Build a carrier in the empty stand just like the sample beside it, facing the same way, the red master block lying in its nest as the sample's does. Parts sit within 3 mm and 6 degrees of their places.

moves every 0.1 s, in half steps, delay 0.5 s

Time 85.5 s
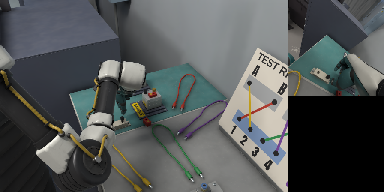C537 R480660442500600501461500592013t515527625i515566626m507544574r490540566l478539560e467618345

hold
R498498504
hold
R500498504
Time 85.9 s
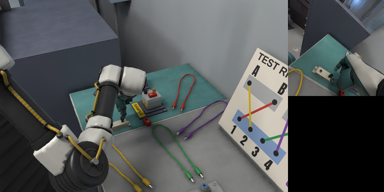C537 R480664442500600500461500592013t515527625i515566626m507544574r490540566l478539560e466619345

hold
hold
hold
R498512502
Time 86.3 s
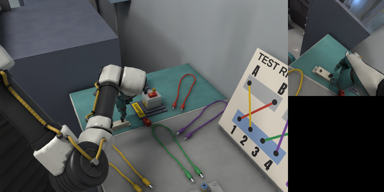C537 R480664442500600500461500592013t515527625i515566626m507544574r490540566l478539560e466619345

R500526502
R500534502
R498528502
R498516502
hold
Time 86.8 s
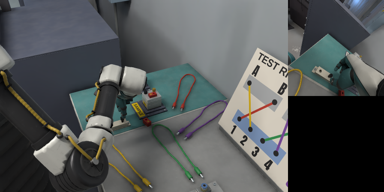C537 R480664442500600500461500592013t515527625i515566626m507544574r490540566l478539560e466619345

hold
R498498500
hold
hold
